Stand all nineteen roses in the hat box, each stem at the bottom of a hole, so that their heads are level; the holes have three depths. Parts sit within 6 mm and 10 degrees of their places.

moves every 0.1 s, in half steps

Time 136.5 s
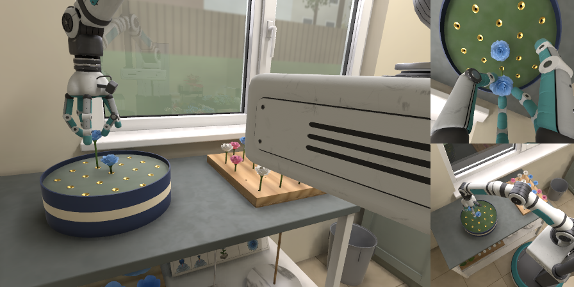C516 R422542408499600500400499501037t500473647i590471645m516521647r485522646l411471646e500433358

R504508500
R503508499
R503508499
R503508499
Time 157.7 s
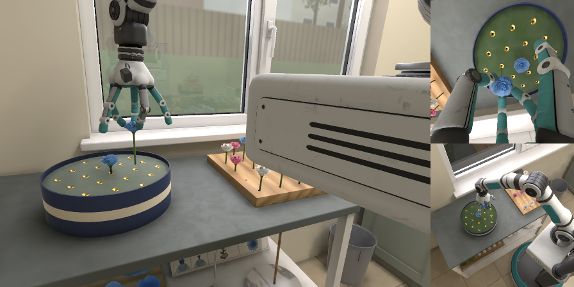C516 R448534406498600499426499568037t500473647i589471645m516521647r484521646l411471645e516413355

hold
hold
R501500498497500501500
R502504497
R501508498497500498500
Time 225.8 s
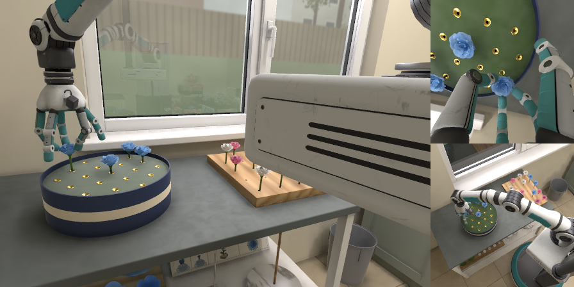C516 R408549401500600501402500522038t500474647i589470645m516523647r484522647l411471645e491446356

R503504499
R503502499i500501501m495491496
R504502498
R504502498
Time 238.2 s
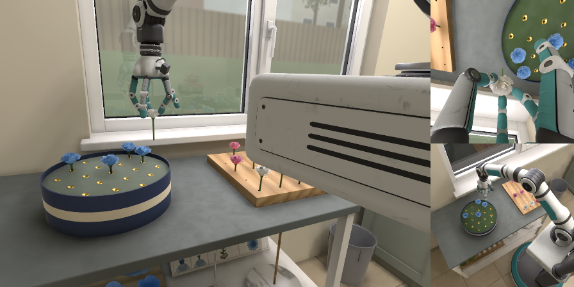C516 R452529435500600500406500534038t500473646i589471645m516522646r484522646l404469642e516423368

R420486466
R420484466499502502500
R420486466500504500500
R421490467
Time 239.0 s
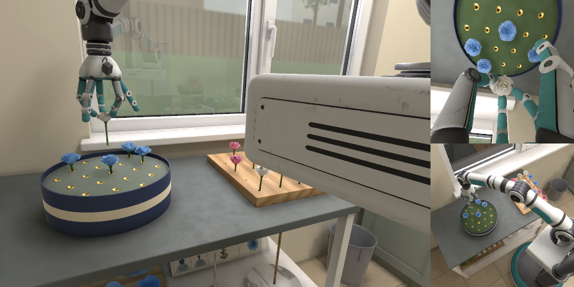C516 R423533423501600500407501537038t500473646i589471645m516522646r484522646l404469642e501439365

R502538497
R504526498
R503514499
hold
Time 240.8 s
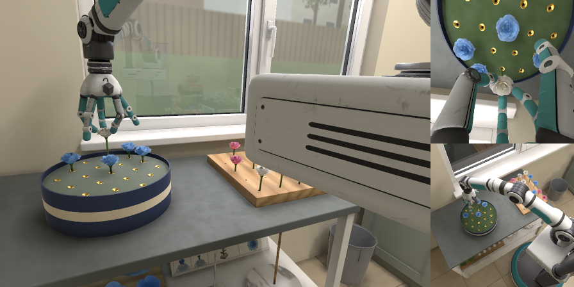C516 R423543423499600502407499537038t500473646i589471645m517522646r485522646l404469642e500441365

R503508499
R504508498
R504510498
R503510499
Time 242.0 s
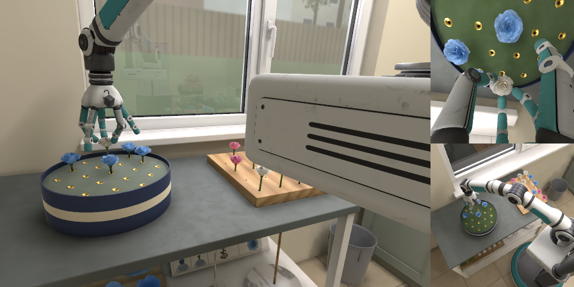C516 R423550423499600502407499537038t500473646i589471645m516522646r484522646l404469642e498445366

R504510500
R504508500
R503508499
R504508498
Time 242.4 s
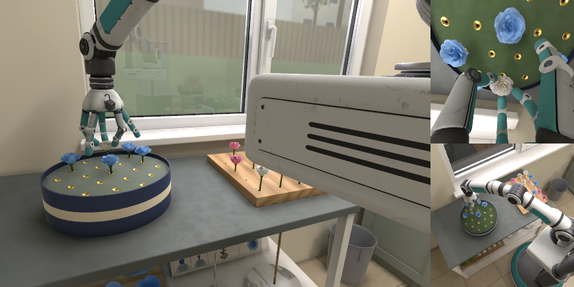C516 R423553423499600502407499537038t500473646i589471645m516522646r484522646l404469642e498446366

R504508498
R503506499
R504506500
R504504500
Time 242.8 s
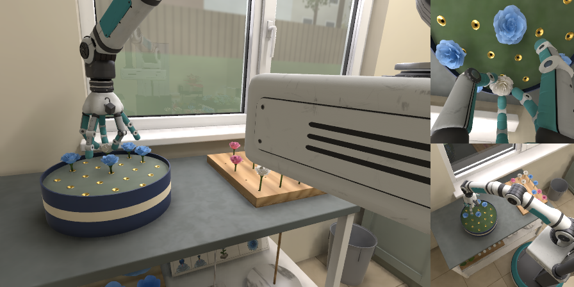C516 R423555423499600502407498537038t500473646i589471645m516522646r484522646l404469642e498447366

R503504499
hold
R503502499
R503498499
hold
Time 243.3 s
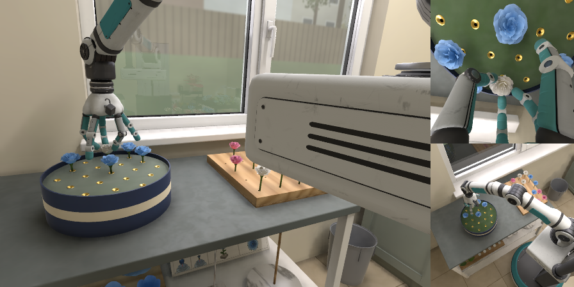C516 R423555423499600502407499537038t500473646i589471645m516522646r484521645l404469642e498448366

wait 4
Rt500503499m499498500r501499500
Rt500501500m500499500r500499500
Rt500499500m500501500r500501500
Rm500501500r499501500
Rt500499500m501501500
Rt500498500i502500499m501501500r499501500l499500499
Rt500495500m503503500r498503500
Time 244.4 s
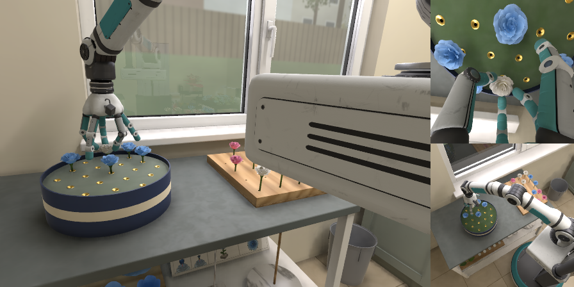C516 R423555423499600502407499537041t500471647i590471644m517524646r483523646l404469642e498448366

Rt500496500i504499498l497499498
Ri511496494l490497493
Ri516494490r499502501l488496492
Ri515495490m500501500l490497492
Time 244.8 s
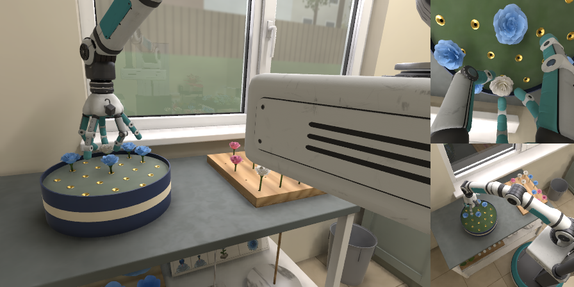C516 R423555423499600502407499537049t500467647i600468639m519526646r481526646l396466637e498448366

Ri510497493m500501500l492497493
Ri507498494l496499497
Ri505498496l493498494
Rl496499496
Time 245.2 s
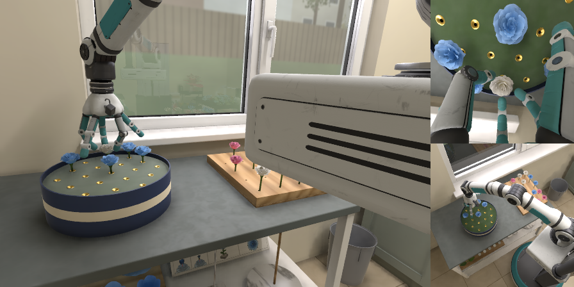C516 R423555423499600502407499537050t500467647i611464631m519527646r481527647l389464631e498448366

R503492499
R503484499l499499499
R503474499l497499497
R503464499
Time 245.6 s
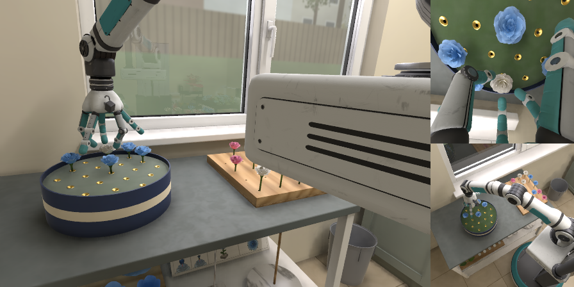C516 R423552423499600502407499537050t500467647i613463629m519527646r481527647l389464631e498446366

R503452499l498499498
R506444499
R519446507t500497500m502502500r498502500
R537454523
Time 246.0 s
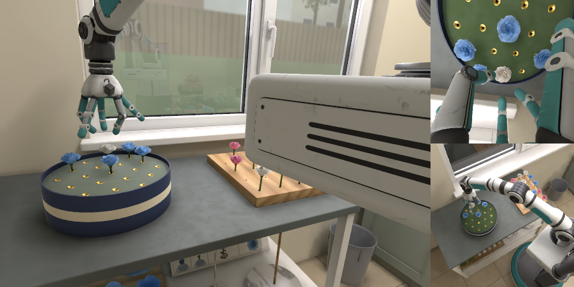C516 R424542423499600502407498537051t500466647i613463629m520527646r480527647l387463629e501439365

R558468536
R571484545r499501500
R581496548
R582500549
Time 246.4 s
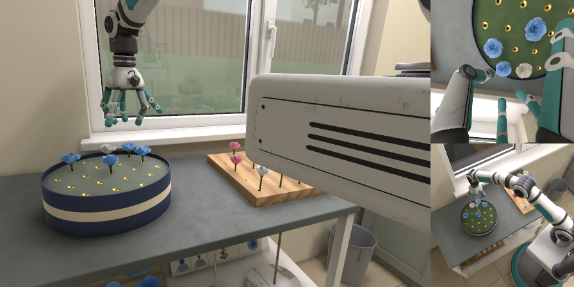C516 R439538433499600502407498537055t500464647i613463629m521529647r479529647l387463629e508433369

R582498549
R582498549
R582498547
R581500544499500502500
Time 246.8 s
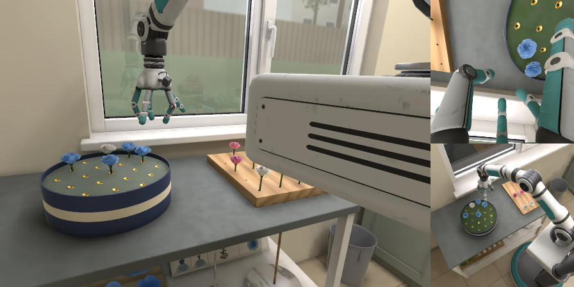C516 R456538444499600501407498537055t500464647i613463629m521529647r479529647l387463629e516429373

R580500546
R581498548
R580498550
R581500548
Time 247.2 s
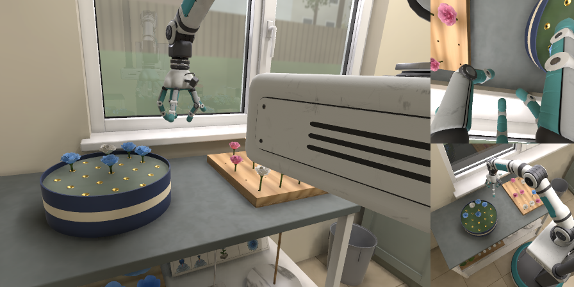C516 R473538455498600501407498537055t500464647i613463629m521529647r479529647l387463629e524427378

R580502546
R581500544
R581500544
R579500543502500501500
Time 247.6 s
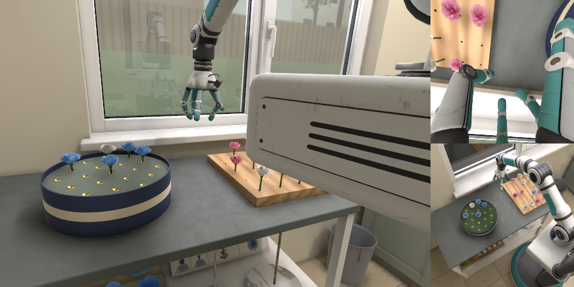C516 R491539465498600501407498537055t500464647i613463629m521529647r479529647l387463629e532428383

R579500543
R581498548
R581500548
R580500546
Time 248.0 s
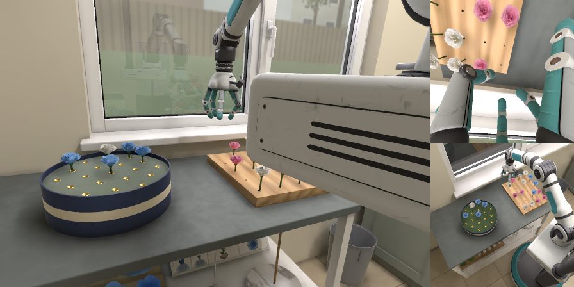C516 R509539475497600501407497537055t500464647i613463629m521529647r479529647l387463629e540430388

R573512541
R562534537
R541556526
R516568512
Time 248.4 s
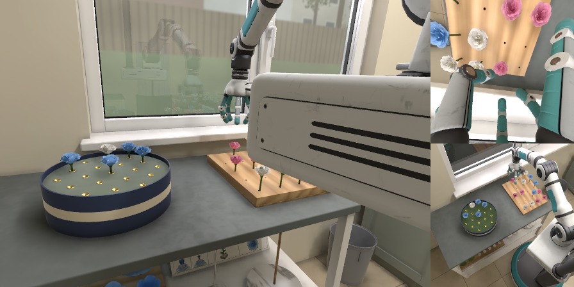C516 R522546484497600501407497537055t500464647i613463629m521529647r479529647l387463629e546438394

R501568503
R498562499
R498554499
R500546500
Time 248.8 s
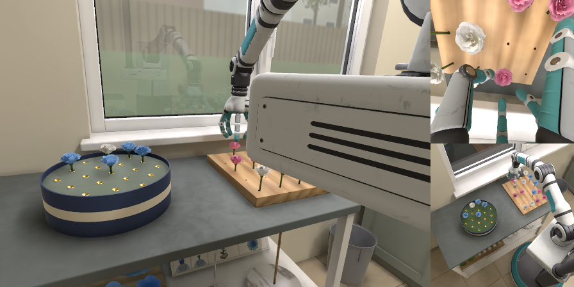C516 R522561485497600501407497537055t500464647i613463629m521529647r479529647l387463629e545447398

R500534500
R499524497
R499514497
R499504497
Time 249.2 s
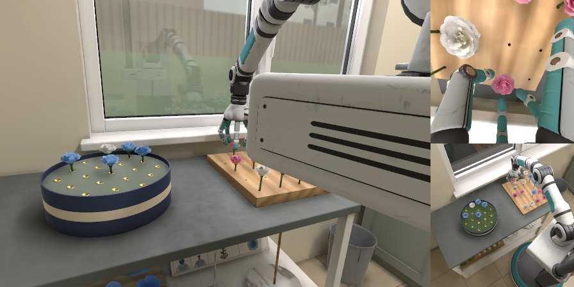C516 R522567485497600501407497537055t500464647i613463629m521529647r479529647l387463629e545452399

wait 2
R501498498
hold
R499498497
R498498496
hold
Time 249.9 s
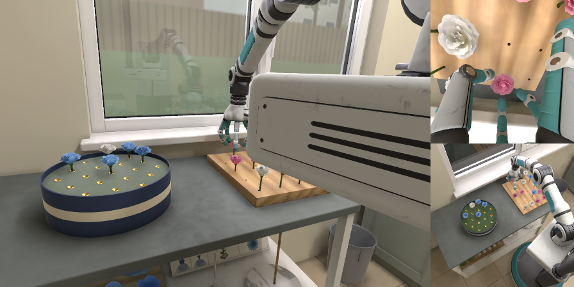C516 R521567485497600501407497537055t500464647i613463629m521529647r479529647l387463629e544452399

R501498498
hold
Rt500502500m499499500r502498500
Rt500505500m497496500r504496500
Rt500508500m495493500r506493500
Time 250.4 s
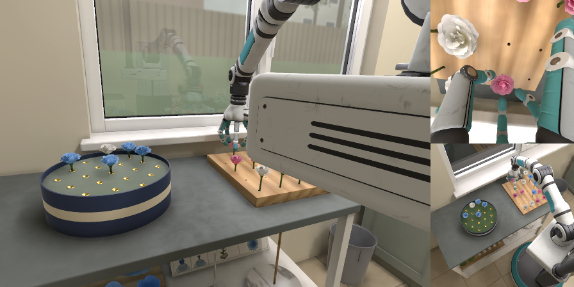C516 R521567485497600501407497537050t500467647i613463629m520527647r481526647l387463629e544452399

Rt500510500m494491500r506491500
Rt500505500m497496500r503495500
Rt500501500m499499500
Rt500503498i499500501m498497498r502498498l501501501
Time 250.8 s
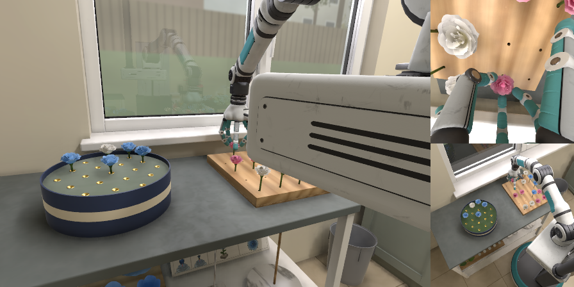C516 R521567485497600501407497537039t500472647i613463629m517523647r484521647l387463629e544452399

Rt500506497i496501504m497495497r503496497l504502504
Rt500505498i494502505m498496498r502498498l506502505
Rt500506498i494502505m497496499r502497499l506502505
Ri495502504l506502505
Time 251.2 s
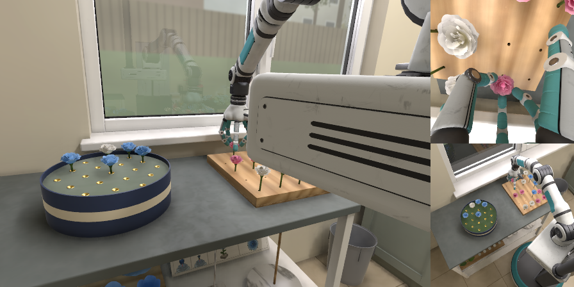C516 R521567485497600501407497537038t500473647i607465635m517523647r485521647l393465634e544452399

Ri494502505m497496498l506502505
Rt500505498i494502505m497495498l506502504
R501496498i496502503r503496498l503501502
R501488498i500500499
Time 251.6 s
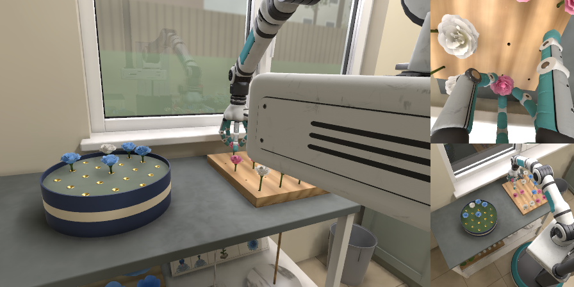C516 R521567485497600501407497537038t500473647i600467640m516523647r485521647l399467639e544452399

R502480497l503501502
R502468497
R501456498
R501442498
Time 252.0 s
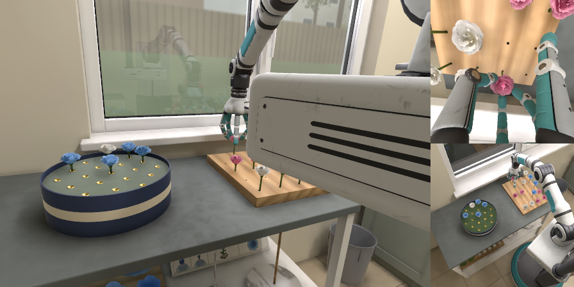C516 R521559485497600502407497537038t500473647i599468641m516523647r485521647l402468641e545447397

R498434496
R483432485
R467436470500502500500
R448454455
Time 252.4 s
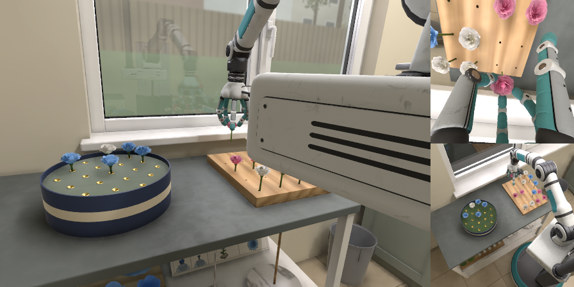C516 R516546480497600502407497537038t500473647i599468641m516523647r485521647l402468641e544437393

R434472444498502499500
R428484441498502499500
R428486441498502499500
R430484439498502499500
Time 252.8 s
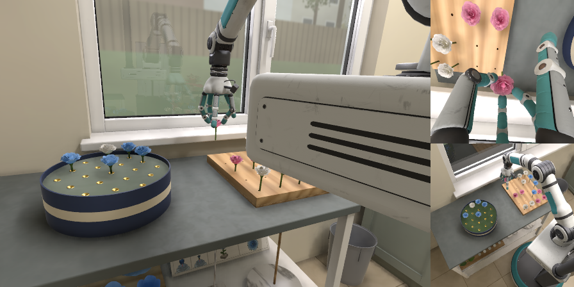C516 R500542467498600501408498539037t500473647i599468641m516523647r485521647l402468641e537429386

R431484440
R430484442500502500500
R427486443500504500500m498494498r502497499
R426486442
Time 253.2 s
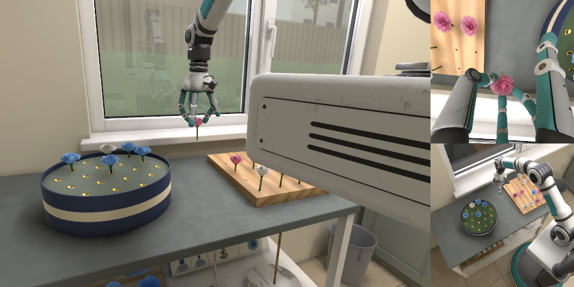C516 R484539455499600502409499541038t500473647i599468641m517522647r485521647l402468641e530424379

R428484441497502501500
R431484440497502501500
R432488439498502499500
R430488439500504500500
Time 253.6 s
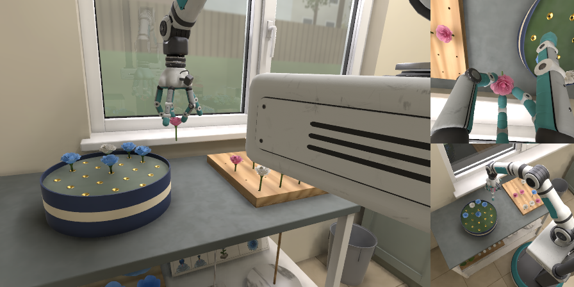C516 R468537441500600501409500542038t500473647i599468641m517522647r485521647l402468641e523421372

R427486443
R429486444499502502500
R430488442497502501500
R431488440498502499500
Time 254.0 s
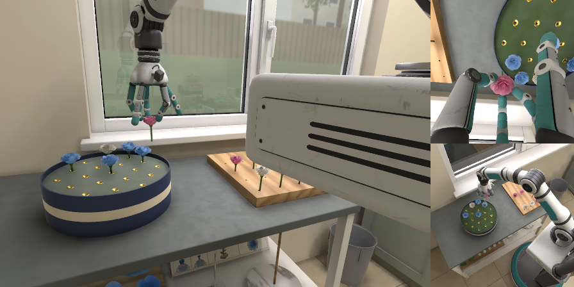C516 R452534428500600500410500544038t500473647i599468641m517522647r485521647l402468641e516421366

R430488442500502500500
R434488444500502500500
R441494447
R454514460499502502500
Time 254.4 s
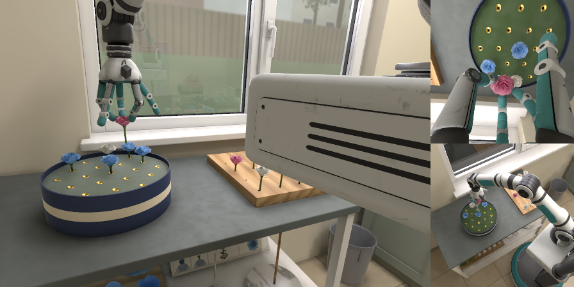C516 R437533416500600500411500545038t500473647i599468641m517522647r485521647l402468641e509423361

R474538474
R489546488
R499542497m496495498
R503532502
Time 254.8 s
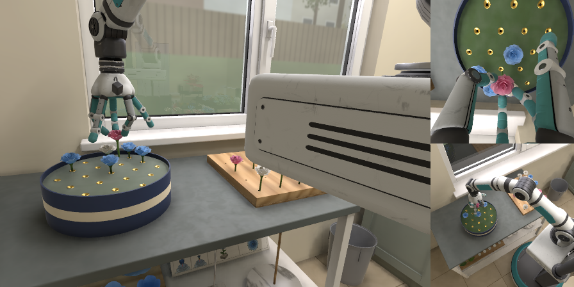C516 R435543414500600500411500546037t500473647i599468641m517522647r485521647l402468641e505428361

R503522502
R504508500
hold
hold
hold
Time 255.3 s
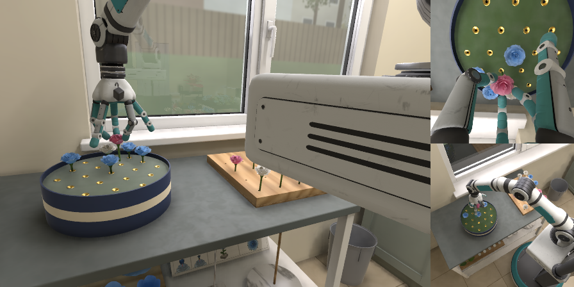C516 R435545414500600500411500546037t500473647i599468641m516522647r485521647l402468641e505429362

hold
hold
hold
R504498500
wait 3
R504500500
R506504501502500501500
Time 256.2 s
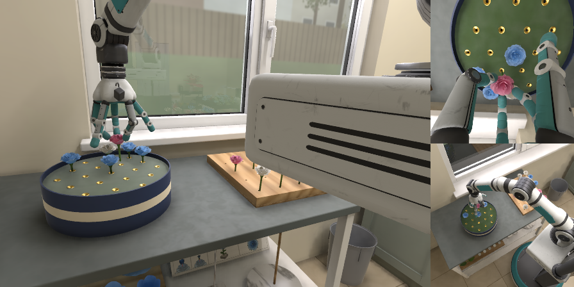C516 R435545415500600500411500546037t500473647i599468641m516522647r485521647l402468641e505429362

R507508500503500502500
R506508499
R503508499
R503508499
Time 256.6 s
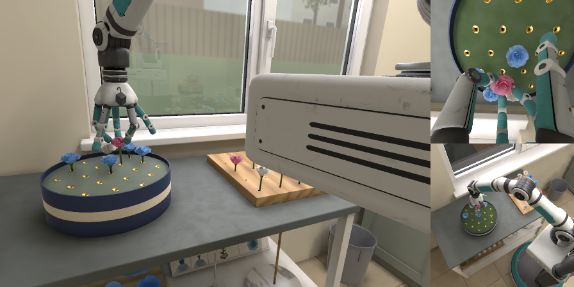C516 R436547415499600501411499546037t500473647i599468641m516522647r485521647l402468641e505429362

R503508499
R503510499
R503510499
R504508498
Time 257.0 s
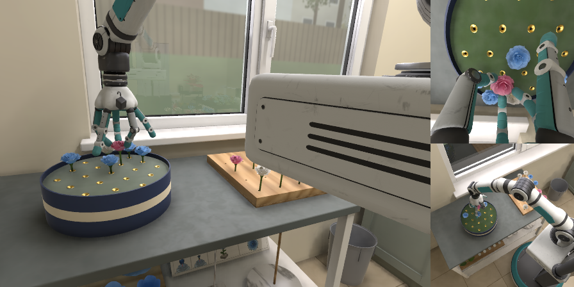C516 R436550415499600501411499546037t500473647i599468641m516522647r485521647l402468641e504431362

R506508499
R504510500m497494497r501498499
R503510499
R503508499
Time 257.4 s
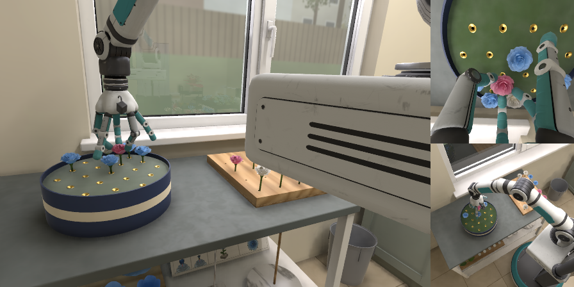C516 R436553415499600501411499546037t500473647i599468641m516522647r485521647l402468641e504432363

R503508499
R503508499
R503506499
R503504499
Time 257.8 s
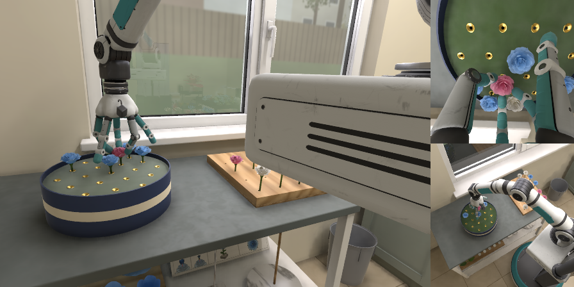C516 R436555415499600501411499546037t500473647i599468641m516522647r485521647l402468641e503433363

R503502499
R503502499
hold
R504502500
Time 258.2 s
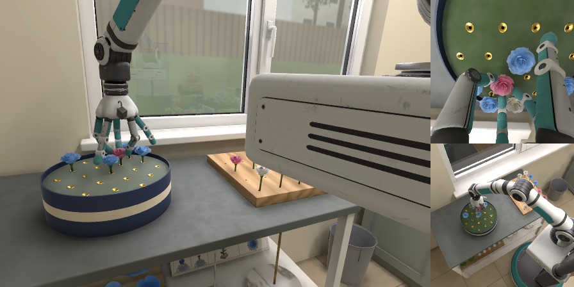C516 R436555415499600501411498546037t500473647i599468641m516522646r485521647l402468641e503433363

R504504500t500506497i504499497m497493497r502497499l501500501
R503498499t500507497r503497499l502501501
Ri502499498l503501501
hold
Ri502500499l504501502
